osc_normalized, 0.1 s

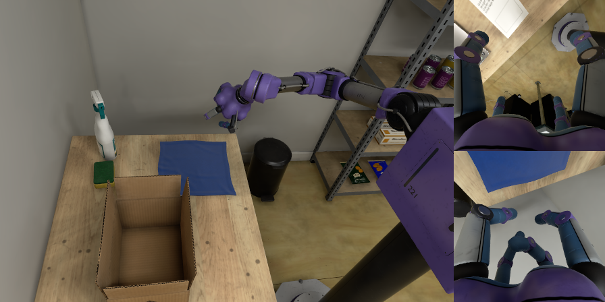R 523 -584 162, 30 -51 -80, 43 -68 60, 2, tips 0 -47 179, 30 0 179, 0 -26 113, -30 0 179. L 444 406 299, 0 0 -100, 0 -100 0, 195, tips 0 110 179, 110 0 179, 0 -110 179, -110 0 179. Camera 781 300 940, -24 -64 -73, -97 21 13

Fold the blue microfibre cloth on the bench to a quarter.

[-0.015, 0.004, -0.032, 0.054, 0.050, 0.009, 0.98, 0.000, 0.000, 0.000, 0.000, 0.000, 0.000, 0.000, 0.000, 0.000, 0.000, 0.000, 0.000, 0.000, 0.000, 0.000, 0.000, 0.000, 0.000, -1.00, 0.000, 0.000, 0.000, 0.000, 0.000, 0.000, 0.000, 0.000, 0.000, 0.000, 0.000, 0.000]
